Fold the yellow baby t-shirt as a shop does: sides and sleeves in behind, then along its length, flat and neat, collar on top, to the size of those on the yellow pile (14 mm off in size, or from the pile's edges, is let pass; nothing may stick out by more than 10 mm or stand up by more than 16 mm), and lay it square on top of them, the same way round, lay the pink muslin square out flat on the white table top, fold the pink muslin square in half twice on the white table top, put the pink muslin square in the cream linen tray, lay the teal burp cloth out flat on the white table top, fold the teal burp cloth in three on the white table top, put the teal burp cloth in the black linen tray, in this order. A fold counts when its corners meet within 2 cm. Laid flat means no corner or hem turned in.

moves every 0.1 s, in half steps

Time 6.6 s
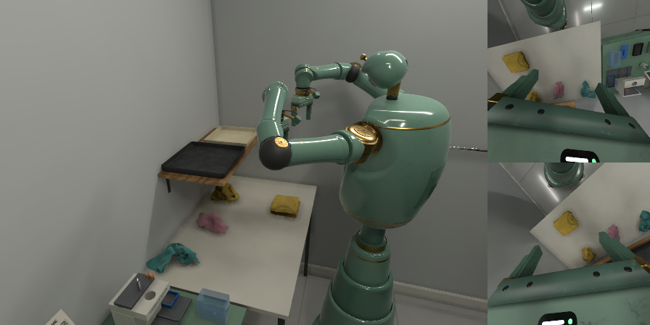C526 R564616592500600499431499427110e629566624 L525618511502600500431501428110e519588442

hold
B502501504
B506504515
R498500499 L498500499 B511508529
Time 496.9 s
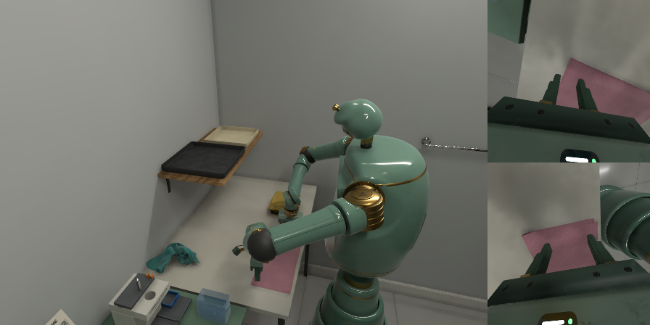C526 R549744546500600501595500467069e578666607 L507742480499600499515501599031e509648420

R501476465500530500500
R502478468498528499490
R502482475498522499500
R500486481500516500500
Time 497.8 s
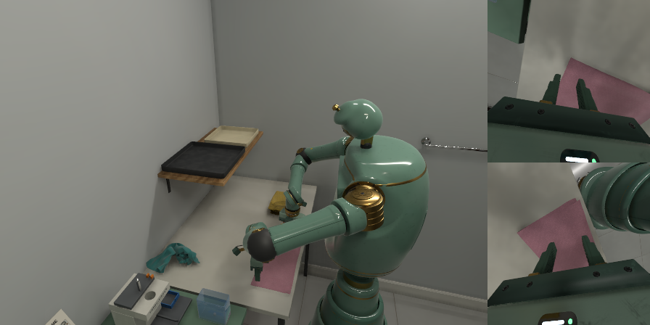C526 R549738538501600501584500445050e573665603 L507742480499600499515501599031e509648420

B499511500
B498519500
L500500496500500500500 B498520500
B499512500
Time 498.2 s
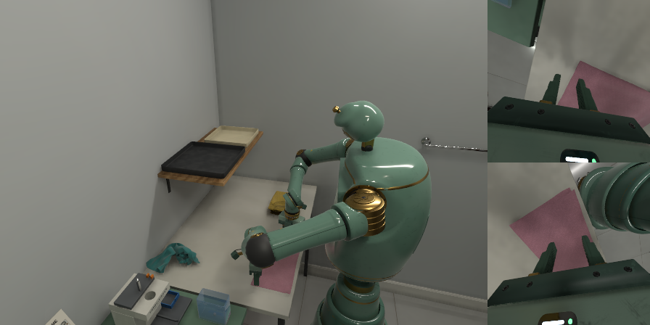C526 R547738533501600501584500445050e572666597 L506742475499600499515501599031e507648414

hold
hold
L502498501
hold
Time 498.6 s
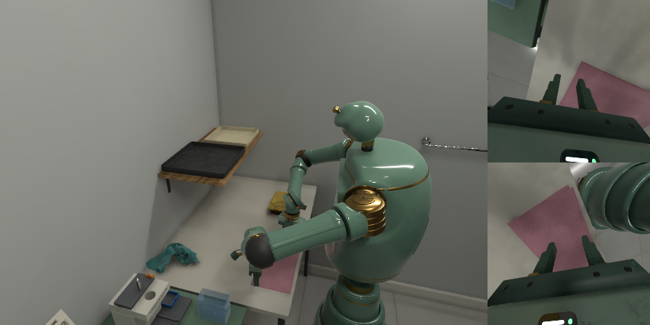C526 R547739531500600501584500445050e572665596 L506742474499600499515501599031e507648413

hold
hold
hold
hold
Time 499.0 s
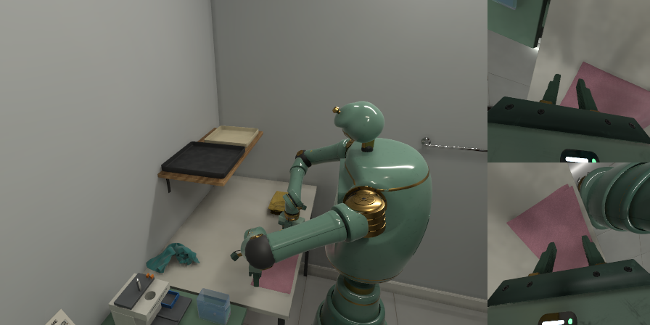C526 R547738531501600501584500445050e571666596 L506742473499600499515501599031e507648413

hold
R499500487500508500497 L499500502500502500503
R496500476500516500494 L500500504
R495500468500522500500 L498500506501502498495
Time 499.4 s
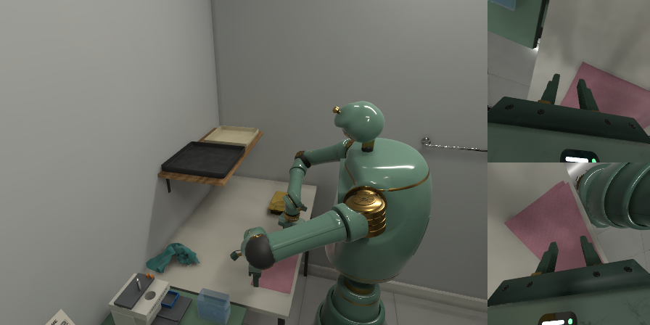C526 R547739528501600501580500441044e570666594 L506742474499600499516501599034e507648413

R494498461500526500496 L498500506501502498500
R493498455500528500500 L497500508500504500500
R492498454500530500497 L497500508500504500500
R492500454500532500500 L497500508501504498500
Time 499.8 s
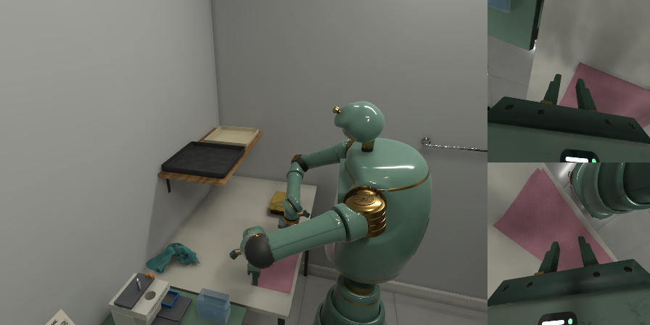C526 R545738519501600501567500425037e564668587 L505742475500600499518501598029e507649414

R493500452500532500497 L496500509503504499500
R494498451498532499500 L496500509503504499500
R493498452498532499496 L498500511500504500500
R492498454500532500500 L498500511500504500500
